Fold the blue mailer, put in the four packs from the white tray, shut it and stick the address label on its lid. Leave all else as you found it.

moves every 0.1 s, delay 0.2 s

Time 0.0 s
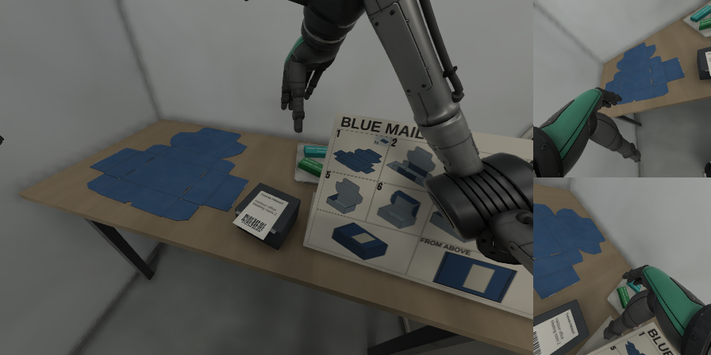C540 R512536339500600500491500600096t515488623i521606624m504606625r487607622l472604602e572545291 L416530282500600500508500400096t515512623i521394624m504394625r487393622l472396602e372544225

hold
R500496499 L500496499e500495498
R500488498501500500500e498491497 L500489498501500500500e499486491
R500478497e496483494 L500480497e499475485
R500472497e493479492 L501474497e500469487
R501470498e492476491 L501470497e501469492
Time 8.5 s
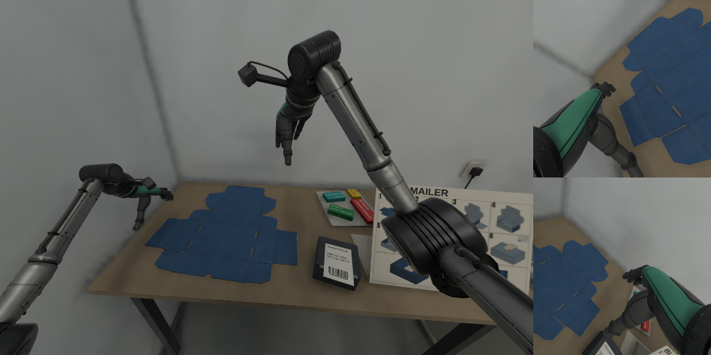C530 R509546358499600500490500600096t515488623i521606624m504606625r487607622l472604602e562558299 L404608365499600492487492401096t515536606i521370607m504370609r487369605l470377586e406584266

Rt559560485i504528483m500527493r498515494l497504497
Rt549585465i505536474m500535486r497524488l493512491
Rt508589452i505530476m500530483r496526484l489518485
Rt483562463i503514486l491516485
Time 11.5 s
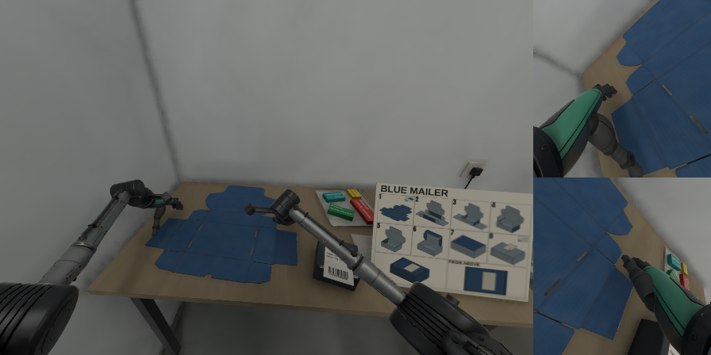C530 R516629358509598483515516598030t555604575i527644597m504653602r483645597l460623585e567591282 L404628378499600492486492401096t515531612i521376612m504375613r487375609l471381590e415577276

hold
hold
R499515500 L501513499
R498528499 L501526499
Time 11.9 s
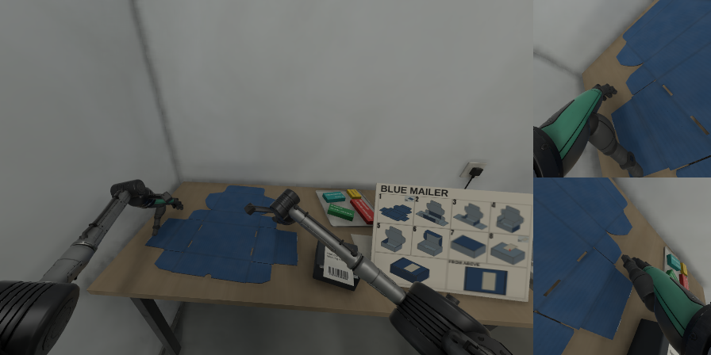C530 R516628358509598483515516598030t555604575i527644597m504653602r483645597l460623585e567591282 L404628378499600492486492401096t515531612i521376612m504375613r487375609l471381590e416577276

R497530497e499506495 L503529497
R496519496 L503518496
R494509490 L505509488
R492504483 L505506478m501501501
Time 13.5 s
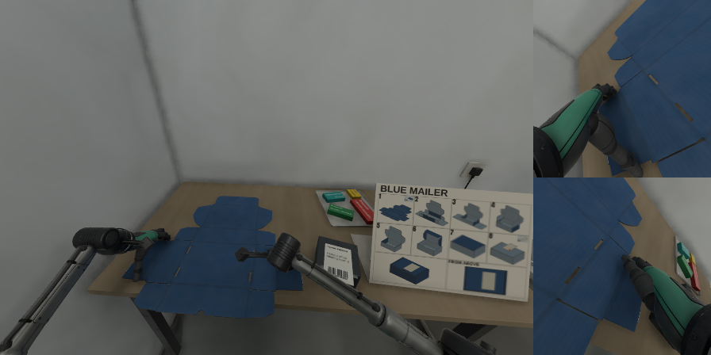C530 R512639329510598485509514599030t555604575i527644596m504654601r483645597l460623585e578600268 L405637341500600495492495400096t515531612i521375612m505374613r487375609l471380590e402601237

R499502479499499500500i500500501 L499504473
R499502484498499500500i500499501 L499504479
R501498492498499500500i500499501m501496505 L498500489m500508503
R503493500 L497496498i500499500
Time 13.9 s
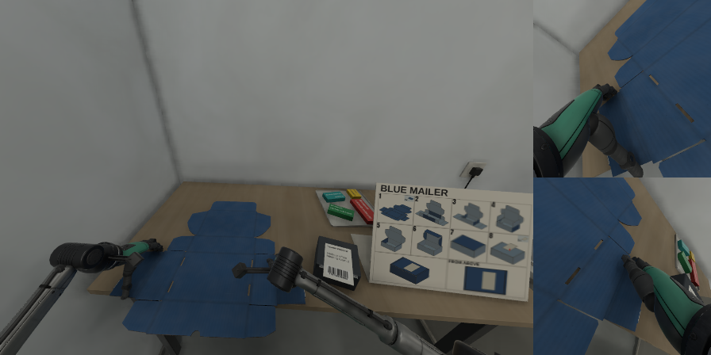C530 R512639321510598485507514599030t555604575i527644596m504654601r483645597l460623585e580601265 L405637331500600495494495400096t515531612i521376612m504375614r487375609l471380590e400602227

R505490504 L496493503i500499500
R507489507499499500500 L498490502t500499501i500502502m500504503r500503502l501503503
R512489518502493502500m500502498 L505486490498507500500t500496503i500505504m500499501r500505504
R517489530505487504500m500503496 L514483476498514501500i500507505m500500503l501505505
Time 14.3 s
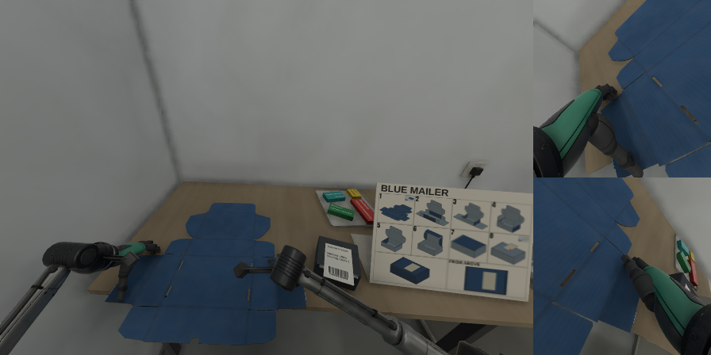C530 R514635321511598484506515599028t555604575i527643597m505650606r483645597l460623585e581600265 L404635330500600492493492401096t515530612i521376612m504383617r487375610l471381590e399601228

R521489538507483505500 L518482467497519501500t500496502i500506504m500501502r500504503l500504504
R523488539508482505500 L519483466497520501500t500496503i500507504m500504503r500505503l500505504
R523487539508482505500m500499500 L519485468497520500500t500492505i500506504m500505503r500505503l500505504
R523488538507482505500m500499500 L519487470497519500500t500494504i500505503m500505503r500504503l500505504
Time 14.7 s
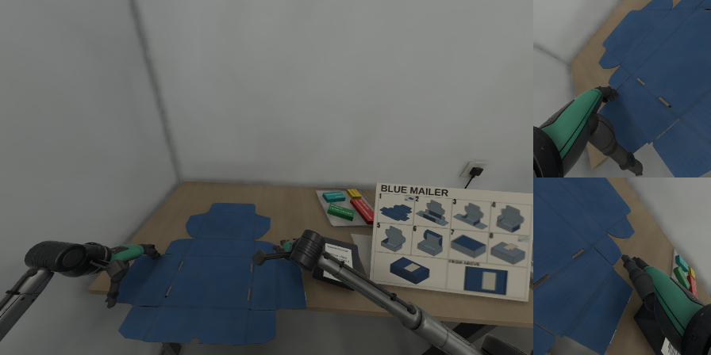C530 R521631335508599493485508599028t555604575i527643597m505650606r483645597l460623585e590595265 L410628320496599490472489405096t515525615i521384618m504384620r487381614l472387596e395598222

R520489538507482504500m500504495e518481503 L520491472498519500500t500497502i500504503m500504503r500504503
R518491538507482503500 L520495473498520500500t500498501i500504503m500504503r500504503l500504502
R514492538507482502500 L521499474498520500500m500503502r500505503
R511494537507482501500 L522502476498520501500t500497502i500504502m500503502r500505503l500502502
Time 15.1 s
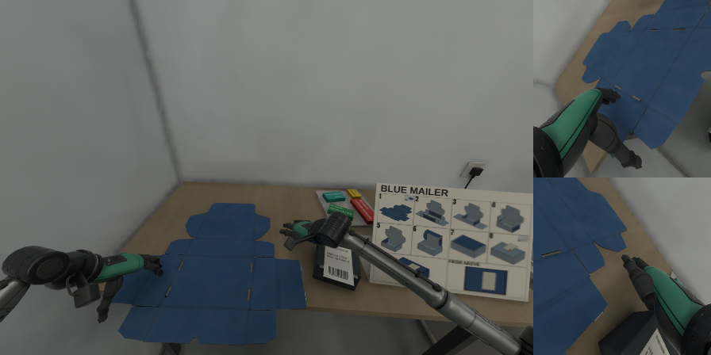C530 R529627351503600504460498592028t555604575i527643597m505650607r483645597l460623585e597588267 L417624308493599489448487416096t515520619i521389622m504389623r487386618l472392600e392596216

R506494538507481500500m500499500 L523503477499520501500t500495503m500502501r500504502
R502495538506481499500 L522503477499519500500t501494503i500503501m500503501r500504502l500502502
R500495539506481499500m500503496 L522503476499519500500i500503501m500503500
R499495538506481498500 L522504476499519500500t500491502i500507502m500505500r500503501l500502502
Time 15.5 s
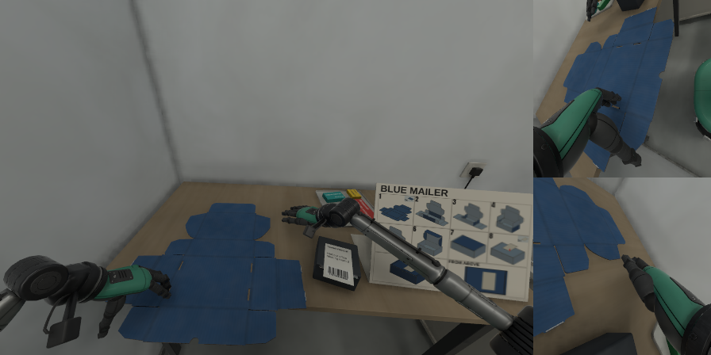C530 R531625366501599512438491578027t555604575i527643597m505648609r483645597l460623585e595584273 L426625299488599490427485433096t515515622i521393624m504392625r488392621l472394601e390594212

R499496539506481498500 L522505476499520500500t500498501i500499500m500501500
R499497537506483498500 L520505477499518500500t500488503i500505501m500504500
R499499524504489499500 L513503484499512500500t500501500i500499500m500501500r500502500l500501501
R500499510 L506501493t500502500i500499500m500499500r500501500l500500501
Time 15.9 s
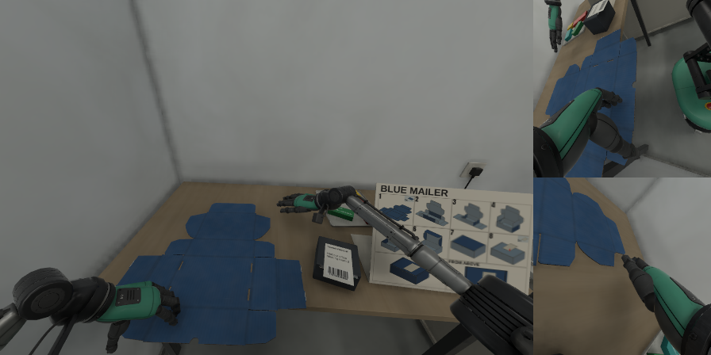C530 R531623381499598519420488559028t555604575i527643597m505650607r483645597l460623585e585580283 L435627290485599493412484455096t515509624i521397625m504396625r488395622l472397603e389593209

Lm500498500
hold
hold
R497510502500499500500 L502508503500499500500
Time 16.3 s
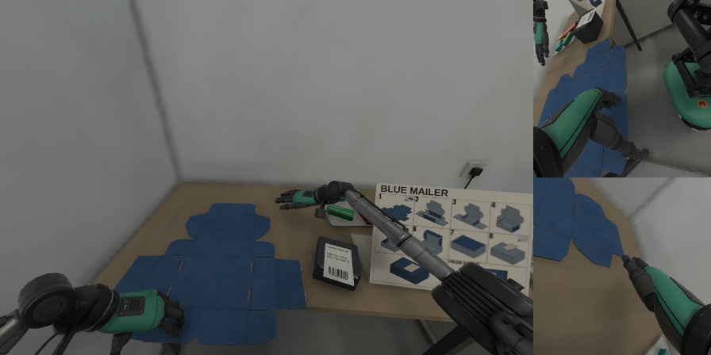C530 R531623384499598521418487556028t555604575i527643597m505650607r483645597l460623585e583580285 L436627288485599493410484459096t515510624i521396625m504396625r488396622l472398604e389592209

R494520504 L504517505500498500500l500498499
R492527505 L503522505500498500500
R493526505500499499500 L501521503
R493525505 L500521501
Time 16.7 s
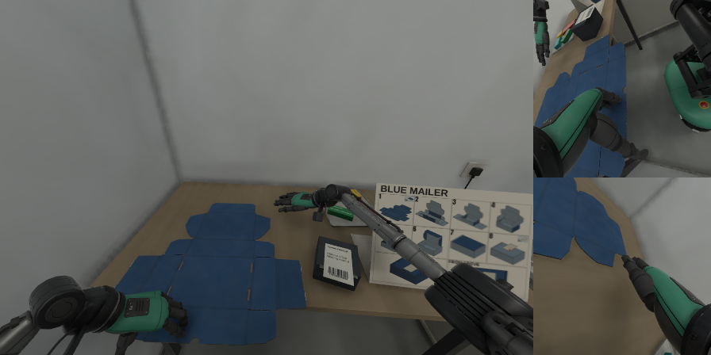C530 R529629385499598521417487555028t555604575i527643597m505650607r483645597l460623585e579581285 L437633290485599492411483457096t515510624i521396625m504396625r488396622l472397603e390594209

R493523505501499500500 L500519501
R496515504 L500513500
hold
hold
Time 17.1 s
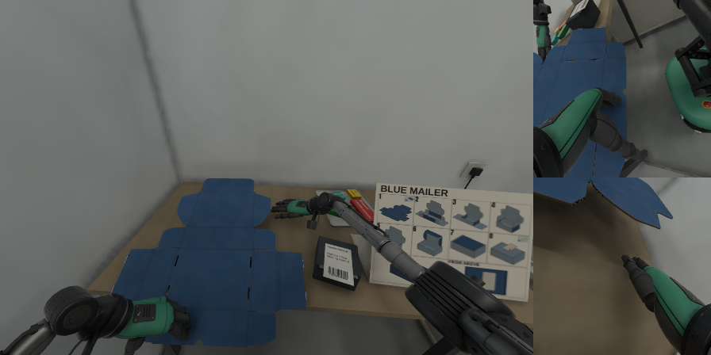C530 R526639387499598521417487554028t555604575i527643597m505650607r483645597l460623585e573583287 L438640290486599492411484457096t515511624i521396625m504396625r488395622l472397603e392595208

Lr500499500
hold
hold
R492502497500500501500 Lr499499500
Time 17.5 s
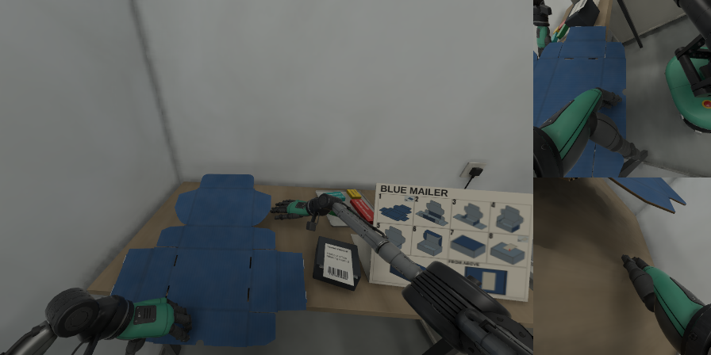C530 R527638388499598521417487554028t555604575i527643597m505650607r483645597l460623585e573583287 L437640290486599493411484457096t515510624i521396625m504396625r488396622l472397603e392595208

R480505493502501502500
R470508490503501503500
R467509489503501504500
R466508490503501504500 L500493500e501502501
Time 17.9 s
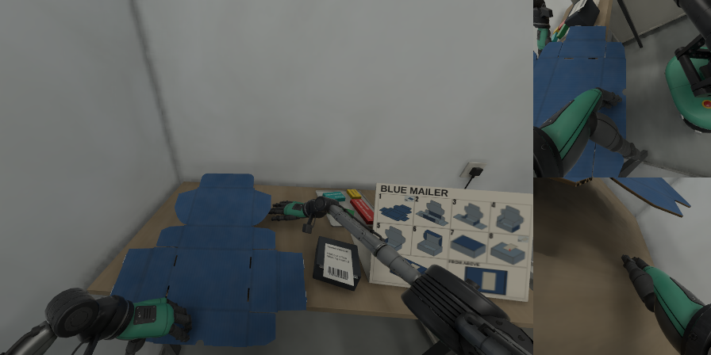C530 R520640385497597523417484554028t555604575i527643597m505650607r483645597l460623585e572585285 L437640290486599493411484457096t515510624i521396625m504396625r487395622l472397603e392595208

R466509490503502504500 L499483500
R475506493503502503500 L500475503
R487502496 L500473507500501500500
L503476518502504498500
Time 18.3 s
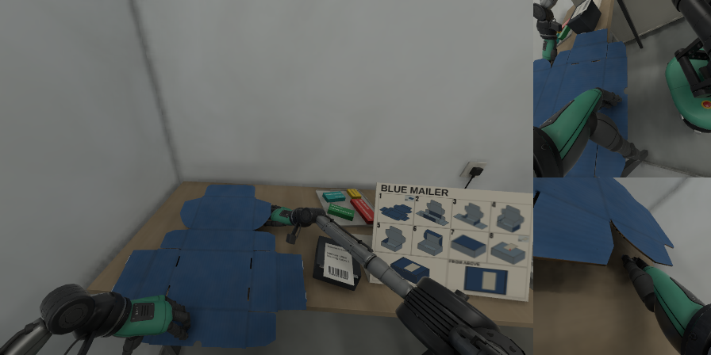C530 R507643382492596527420478555028t555604575i527643597m505650607r483645597l460623585e569590283 L437634290486599493411484457096t515511624i521396625m504396625r487395622l472397603e391595209

L507480531503508496500
L510484544505511494500r501500500
L511488552506514493500
L512495553507515493500
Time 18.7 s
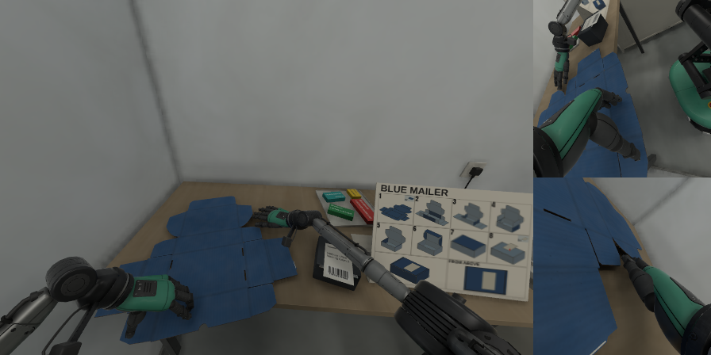C530 R506643381492596528420477555028t555604575i527643597m505650607r483645597l460623585e569590283 L440626302489599498407489465096t515511624i521396625m504396625r487395622l472397603e392596222

L512502550507516494500
L510510540506515495500
L508516528505513497500
R500500500 L504521516504508498500
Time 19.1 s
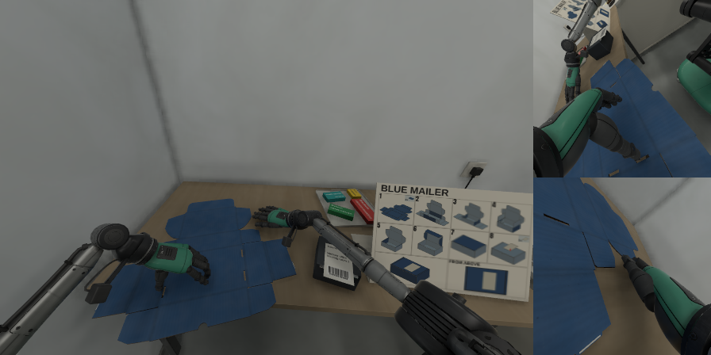C530 R506643381492596528420477555028t555604575i527643597m505650607r483645597l460623585e569590282 L445626322498600507401499486096t515511624i521396625m504396625r488395622l472397603e399597240

L502522507
L500522501
L500522499
L499517499
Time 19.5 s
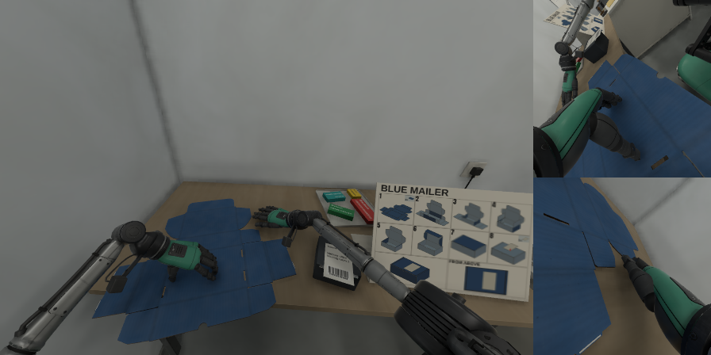C530 R506643381492596528420477555028t555604575i527643597m505650607r483645597l460623585e569590283 L446635326501599510400502493096t515511624i521396625m504396625r488395622l472397603e402599242

L499516499499500501500
L498516500
Lt501497501m500499502
hold
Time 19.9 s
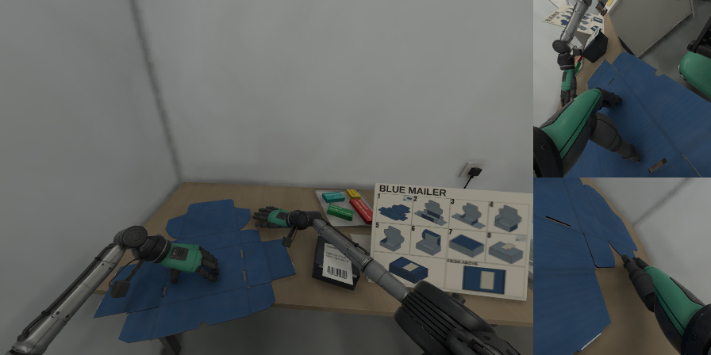C530 R506643382492596528420477555028t555604575i527643597m505650607r483645597l460623585e568590284 L446635327502599512400503493096t515513623i521396625m504397624r488395622l472397603e402599243

Lm500498502
Lt500496501
R499502503 Li501500500
R499503504
Lt500495501m500498502
Lm499497502
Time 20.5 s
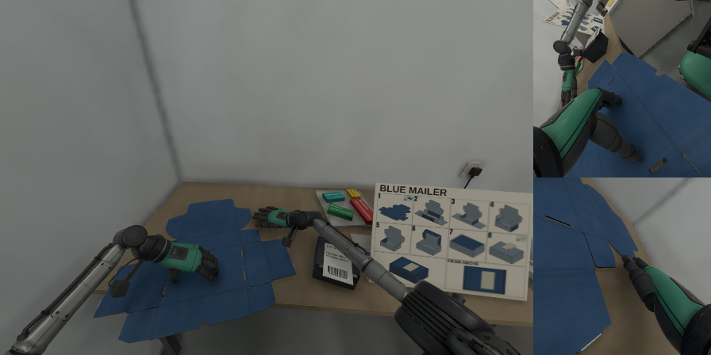C530 R506643382492596528420477555028t555604575i527643597m505650607r483645597l460623585e568590284 L446635327502599512400503493096t515512623i521396625m504396625r488395622l472397603e402599243

Lt500494502
Li500499500
L499501502500500500500
Lt500494501
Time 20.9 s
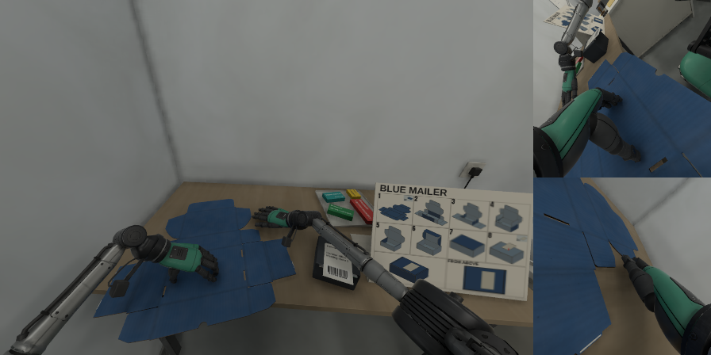C530 R506644382492596528420477555028t555604575i527643597m505650607r483645597l460623585e568590284 L446635327502599512400503493096t515512623i521397625m504396625r488395622l472397603e402599243

Lt501495501
Lm500501499
Lt499496501m500502499
L500500500500500500500m501503499
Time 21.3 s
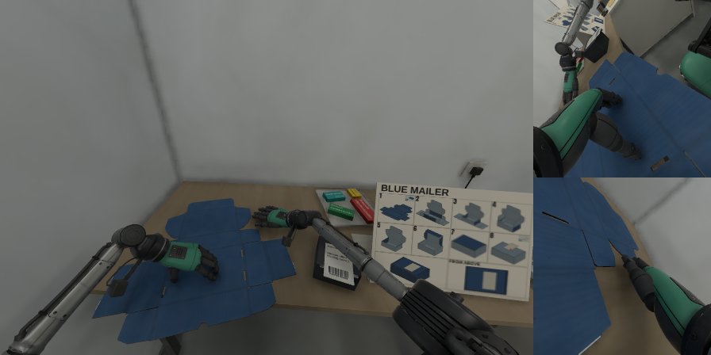C530 R506644382492596528420477555028t555604575i527643597m505650607r483645597l460623585e568590283 L446634327502599512400503493096t516510624i522396625m503393627r488395622l472397603e402599242

Lt499496500
hold
hold
Lt499496501i499503501m500502500r500503500l500502501
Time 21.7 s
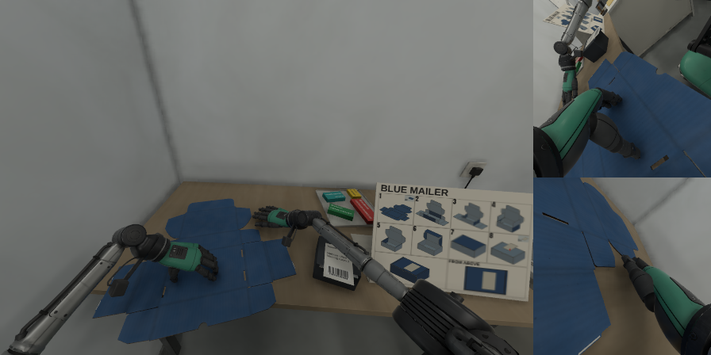C530 R506644382492596528420477555028t555604575i527643597m505650607r483645597l460623585e568590283 L446634327501599513400502493096t516508624i522396625m504396625r488395622l472397603e402599242

Lt500501500i500499500m500497500r500498500l500499499
hold
Li500497499
hold
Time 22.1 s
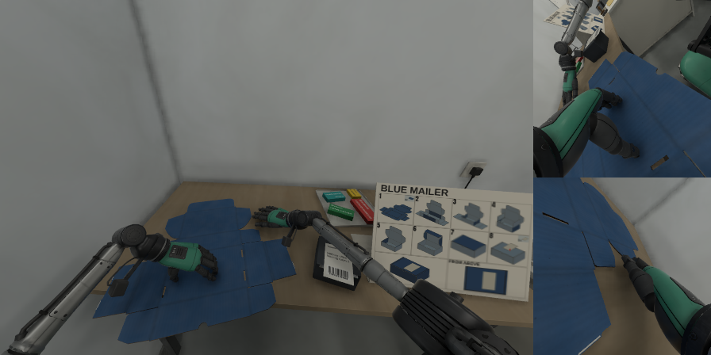C530 R506644382492596528420477555028t555604575i527643597m505650607r483645597l460623585e568590283 L446634327501599513400502493096t515507624i521396625m504395626r488393622l472397603e402599242

hold
hold
Lt501500500
hold
hold
hold
hold
Lt502501500
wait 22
Lt502500500
hold
hold
hold
hold
hold
hold
hold
hold
hold
hold
hold
hold
hold
hold
hold
L499498498498500500500
R500499500 L499495497497499500500t501497500i500503501m500503500r500504500l500502501
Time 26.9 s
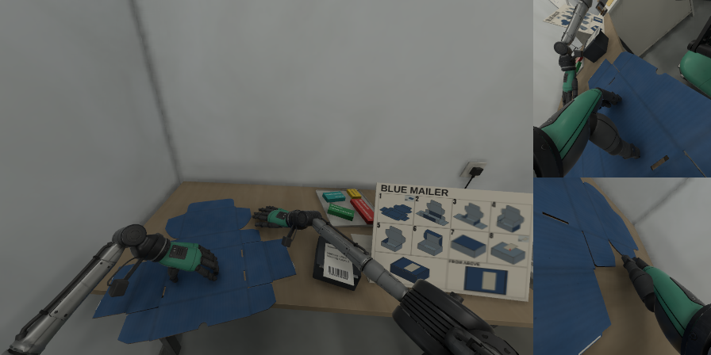C530 R506644382492596528420477555028t555604575i527643597m505650607r483645597l460623585e568590283 L446634327501599512400502493096t516508623i521394624m504394625r488393622l472396602e402599242

R507492500496496499500 L493491494498495500500t501498501r500503500
R516482499490491497500 L486489490499490499500t498499501i500501500m500501500r500501500l500498499
R520475496488492496500 L479490486499484498500i500503501m500504500r500503500l500500501
R516477491488497495500 L477493484498481497500t498497500m500501500r500501500l500498499
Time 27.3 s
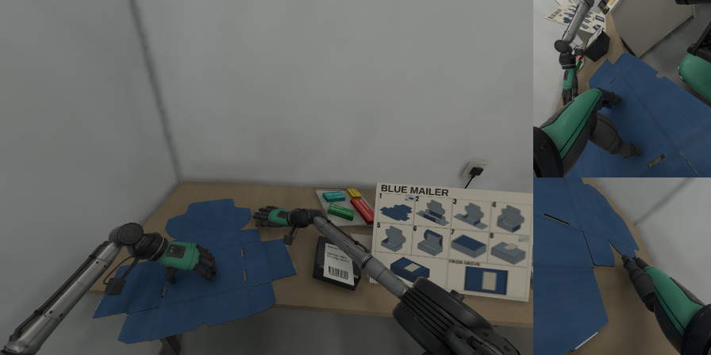C530 R509641382492597522417482552028t555604575i527643597m505650607r483645597l460623585e569587285 L443632324501600510401502486095t517506624i521397625m504396625r488396622l472397602e400598239

R508484485490505495500 L475494484498480497500i500506501m500505500r500504500l500503502
R501489480493512496500 L475494484498480497500t500496500i500504500m500505500r500504500l500504502
R496493476495517496500 L475494484498480498500t500496500i500503500l500505502
R494494475496519496500 L476494484498480498500t500496500i500502499m500505500r500505500l500504502
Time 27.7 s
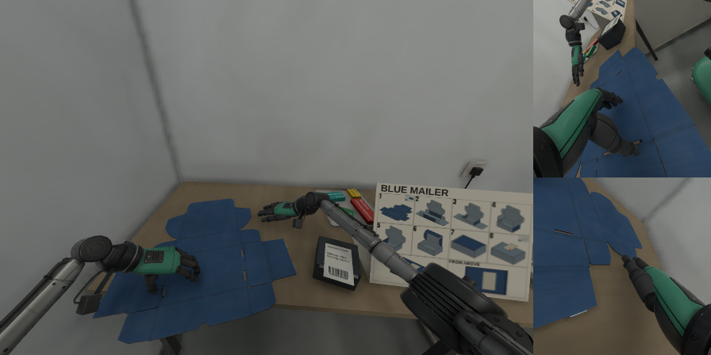C530 R513634376499600509418494557028t555604575i527643597m505650606r483645597l460623585e574584286 L433629318503600508408506460087t515503624i521402626m504400625r488399622l472399604e394597227

R492493476496520496500 L475494484498480497500t500495500i500504500m500505500r500505500
R493494476495520496500 L474495484498480497500t500495500i500504500m500506500r500505500
R493494477495520496500 L474498481499480498500t500495500i500505500m500505500r500505500l500502501e503500465
R494496477495520495500 L476500479500480498500t500495500i500505500m500506500r500505500l500506503
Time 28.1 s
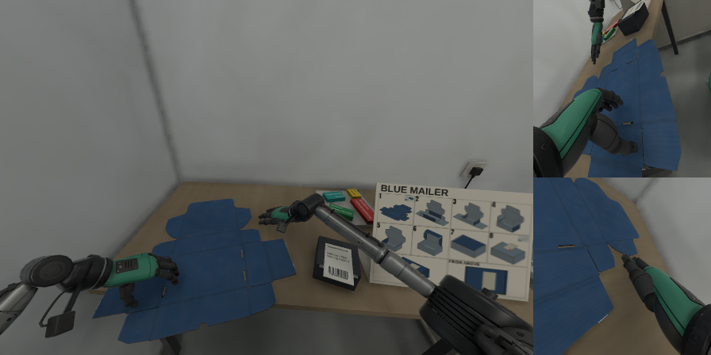C530 R511632366506600503437502577028t555604575i527643597m505650606r483645597l460623585e579586282 L423627311505600506423508436077t515498624i521406626m504407625r488405622l472402606e392595213

R494495476496520495500 L478504474500480498500t500496500i500509500m500505500r500510500l500508503
R495494476496520495500 L478506472501480498500t500496500i500505500m500506500r500505500l501508503
R495495476495519495500 L477508470502480499500t500496500i500508500m500505500r500505500l501508501
R495497477495518496500 L477508470502480499500t500495500m500506500r500505500l500507500
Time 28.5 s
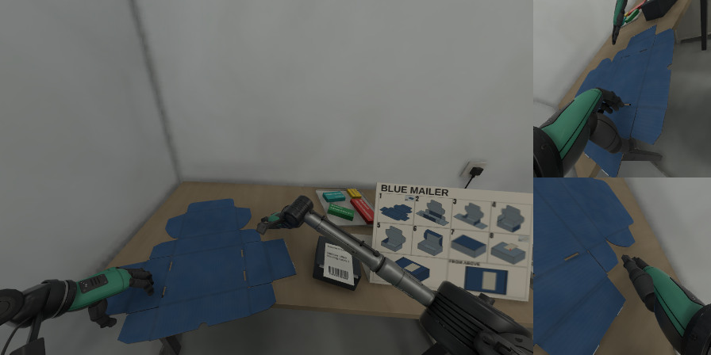C530 R509630356512599495461510591028t555604575i527643597m505650606r483645597l460623585e577588281 L414628302506599509444511418064t515493624i521414626m504413625r488414622l472410609e396596197

R495508479496514497500 L480510472502481499500m500505500l500509500
R496522483498508498500 L484513475502483499500t500496500i500505500m500505500r499505500l500504500
R497528488e499507494 L491519484501489500500t500496500i500505500m500505500r499505500l500503500
R498523494 L496524495500495500500t500496500r500504500
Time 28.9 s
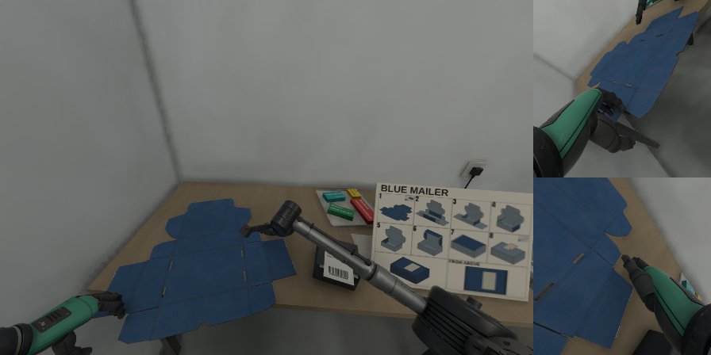C530 R508633348514598487480515597028t555604575i527643597m505650606r483645597l460623585e574591280 L406632291505599514468515406053t515488624i521420626m504420625r488419622l473420609e408597180

R497513492 L501520505t500501500i500501500m499500500
R495507486m500503496 L504510511t500492499i500505499m500503499
R497505479498502500500 L504502513500502501500t500498500i500501500m500501500
R502503475498504500500m502500499 L500499511500505501500t500493499i500504499m500503499
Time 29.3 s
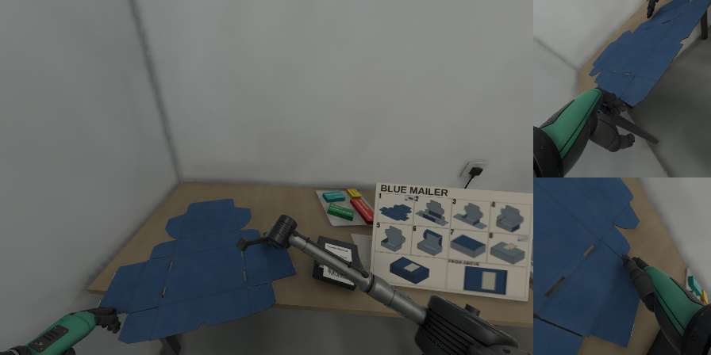C530 R506638344514598489481514597029t555604575i527643597m503653602r483645597l460623585e575593278 L405639291505599514473515405047t515485624i521424625m504423625r488423622l473421609e411598180

R506502472498507499500m502500499 L497500508500507500500t500501500i500498500m500499500
R508502471498508499500m502499499 L495500507500508500500i500498500
R508502471498508499500m501496503 L495500508500509500500i500496501
R508502472498508500500m501497501 L495499509500509500500
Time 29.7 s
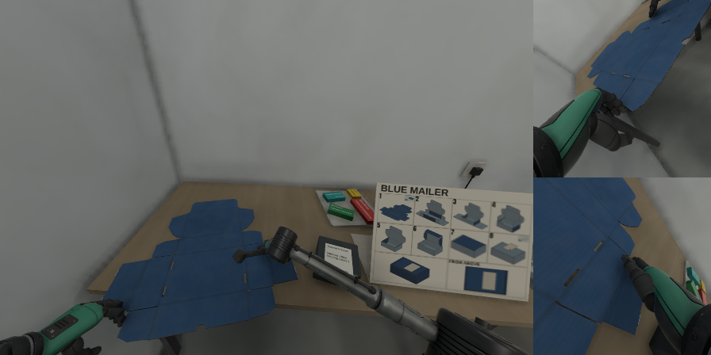C530 R508639334513598488489514598031t555604575i527644596m505655601r483645597l460623585e578596273 L404639295505599513465514408042t515481624i521426625m504424625r488423622l473421609e407598185

R506502473498509500500m500498500 L496500508500508500500
R505502474498509500500 L497500507500508500500
R504502475498508499500i500499502m500498501e503504493 L497499507500508500500i501499500
R503502478498507499500 L497499506500507500500
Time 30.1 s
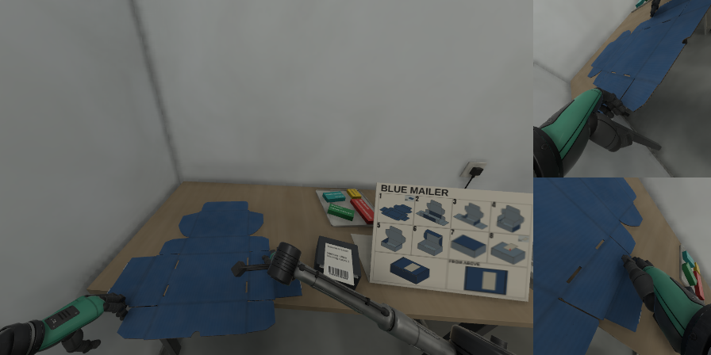C530 R510639324511598486501514599030t555604575i526644595m505654598r483645597l460623585e581598268 L403639298506599513454514412044t515482624i520424626m504423625r488423622l473421609e402597190

R502502483498505500500m500498503 L498499505500506500500
R502502487498504500500i501498502m499498504 L499500504500504500500
R504497495i501497503 L497493499500503500500
R506491502m499497505 L494483492t500502500i500498499m500499500r499498500l500499500
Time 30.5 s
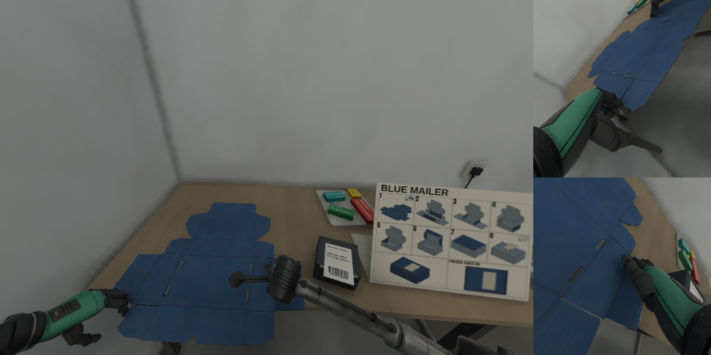C530 R511639317510599486509513599031t555604575i526645596m505655598r483645597l460623585e582600266 L402639300508599512447514417044t515482624i521423626m504423625r488423622l473421609e399597193

R512486514499496501500 L501473492502500499500t500505500i500496499m500496500r500496500l500496500
R517484524502492502500m500499502 L515470499504499497500t500502501i500499500m500499501r500499500l500499500
R520485533505487504500i500503496m500501500 L534475507507499495500t500506500i500495500m500494500r500494500l500494500
R521486537507485505500 L547483512510499494500t500501500i500499500m500499500r500499500l500494500
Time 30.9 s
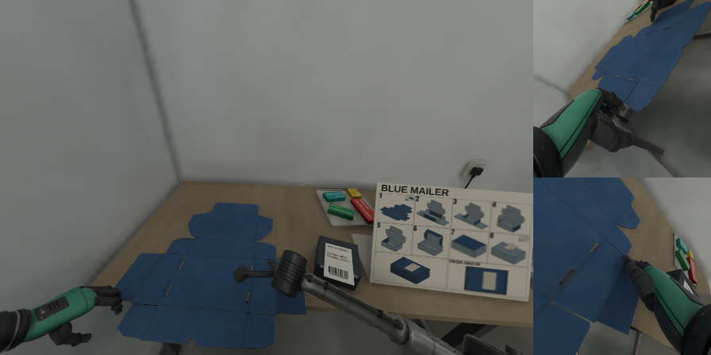C530 R515634321510599486504513599027t555604575i527639602m504652603r483645597l460623585e586597266 L403630298509598515447518417050t515486624i521420625m504421625r488421622l472418609e399595191

R523486539507483506500m500501499 L554490515512499493500t500506500i500494500m500493500r500493500l500494500
R523487539508483506500 L556494515512499492500t500501500i499500500m500499500r500499500l500497500
R521490539508483506500e523480498 L556495515512498492500t500506500i500494500m500494500r500494500l500498500e531519499
R516494539508483506500 L555494515513498492500t500510500i500491500m500491500r500491500l500494498e533519500
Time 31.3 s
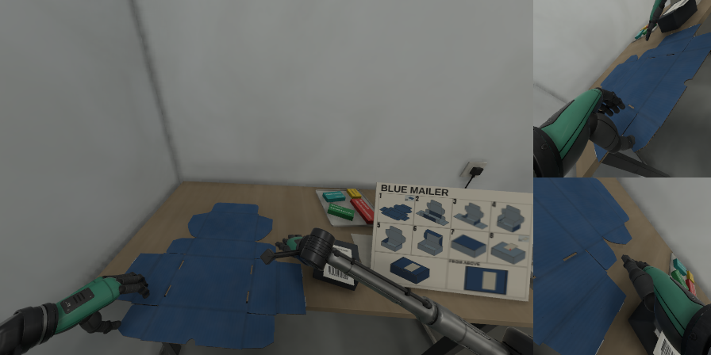C530 R523629337504600497481504598028t555604575i527640601m504653602r483645597l460623585e596590266 L423625304518594529450534420059t515490624i521416625m504416625r488416622l472412609e406600190

R511497538508483506500 L540495511510499494500t500515500i500485500m500485500r500486500l500490496e525513500
R506501536508483507500 L519497505t500517499i500486500m500483500r500486500l501491496
R503503535508483506500 Lr500490500l500492496
R501507535508483506500 Lr500493500l500494497
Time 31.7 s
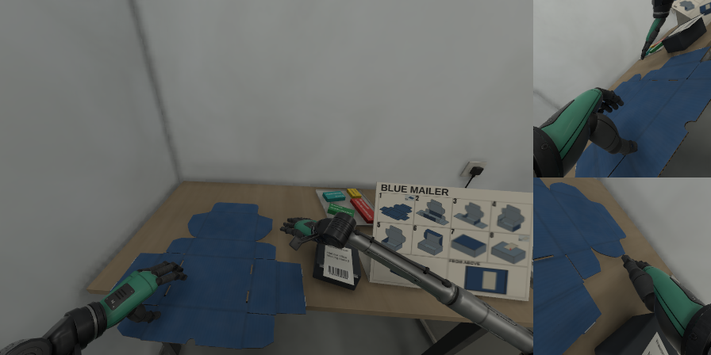C530 R528628352496600507459492591028t555604575i527640601m504653602r483645597l460623585e600585266 L439623309524588541454547425087t515504624i521402625m504402626r487402622l472403606e415606190

R500509535508483506500 L499501500i500497500
R500511536508483506500
R500510537509483506500
R501508537509484506500
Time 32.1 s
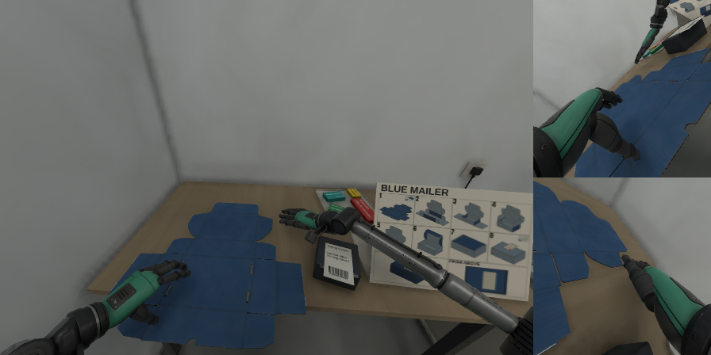C530 R528631366486598515440480577028t555604575i527640601m504653602r483645597l460623585e597584271 L439623309524588541454548425096t515510623i521396625m504396625r487396622l472397603e415606190

R500505527506488505500
hold
R499501502
hold
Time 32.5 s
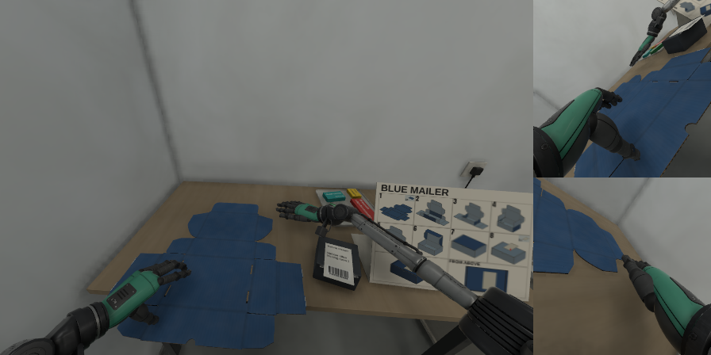C530 R527633377477595519429470564028t555604575i527640601m504653602r483645597l460623585e589584277 L439623309524588541454547425096t515510623i521396625m504396625r487396622l472397603e415606190

R500500499501500500500
R500500500
hold
hold
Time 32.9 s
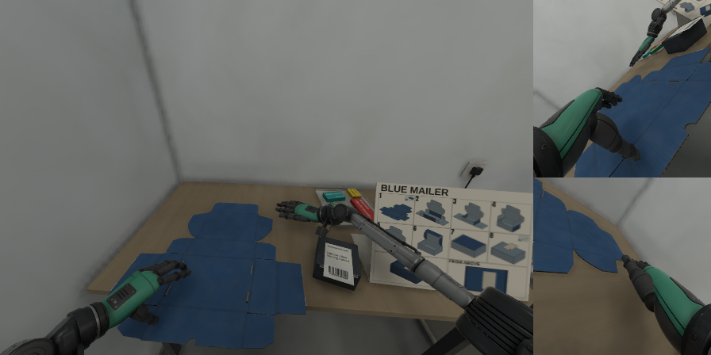C530 R527633377477595520429469564028t555604575i527640601m504653602r483645597l460623585e589585277 L439623309524588541454548425096t515510623i521396625m504396625r487396622l472397603e415606190

hold
hold
R500499498
R501499497
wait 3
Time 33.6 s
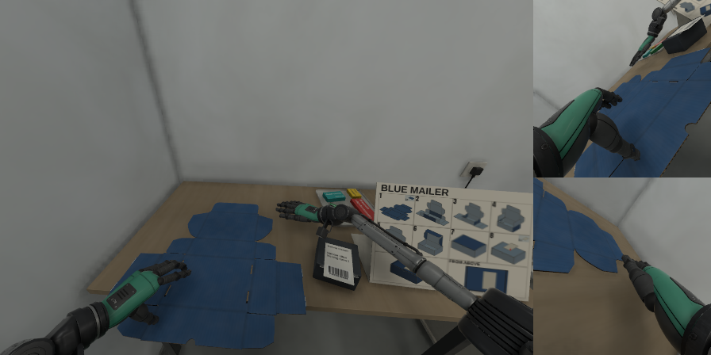C530 R528633377477595520429469564028t555604575i527640601m504653602r483645597l460623585e590585276 L439623309524588541454548425096t515510623i521396625m504396625r487396622l472397603e415606190

R497506504 L502509501499499502500
R495512506500499500500 L503518501498498504500
R495511505 L504523500502498506500
R499504502500499500500 L504521498507498508500
L503520497512497509500
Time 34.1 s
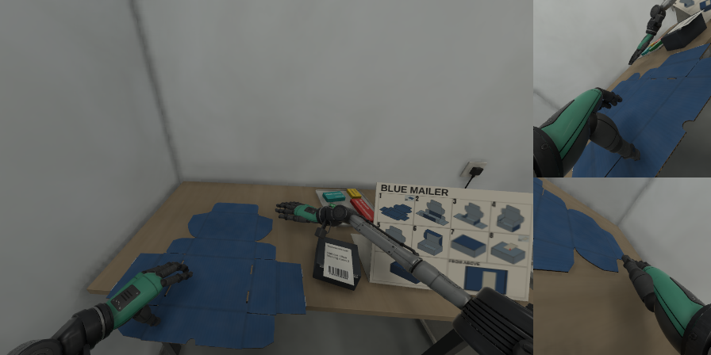C530 R526636378477595520429469563028t555604575i527640601m504653602r483645597l460623585e586586278 L440628309521589540454545423096t515510623i521396625m504396625r487396622l472397603e417606189

R498500499 L503519498513497509500
R483503498501501501500 L502513499509498506500
R467507495 Lt501501500
R457509493502501501500
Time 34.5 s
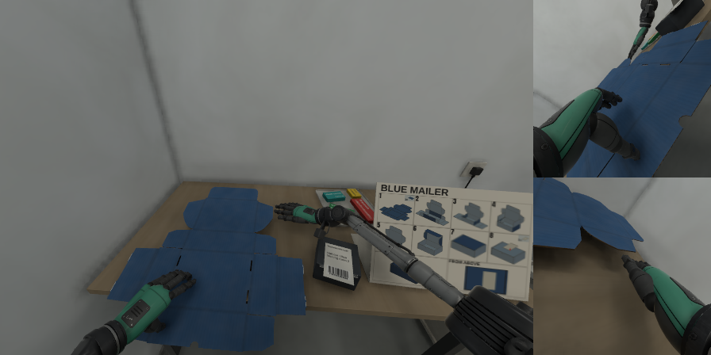C530 R525636378476595520429469563028t555604575i527640601m504653602r483645597l460623585e585586278 L441635309509584553451550429096t514510624i521396625m504396625r487396622l472397603e421605183

R457508492502502502500 L500500501
R458508492502502502500 L501500503493500501500
R462507493502502502500e485505503 L501500505486499503500
R474505496 L500498506482499504500
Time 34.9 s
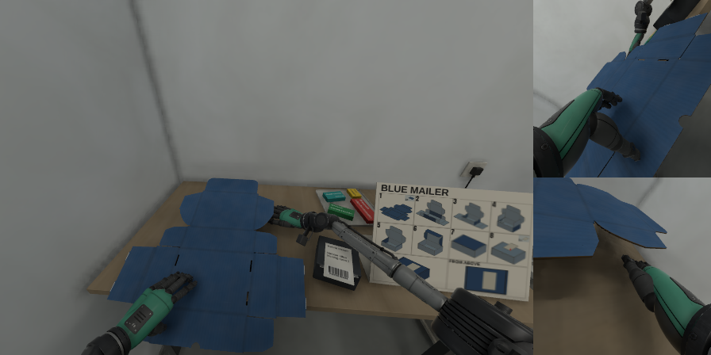C530 R509640376474594522431466564028t555604575i527640601m504653602r483645597l460623585e579590279 L441636309508584554451550429096t515511624i521396625m504396625r487396622l472397603e422606184

L500498505481499504500e507514530
L500497505481499503500
L501497504481499503500
L500498504480499504500
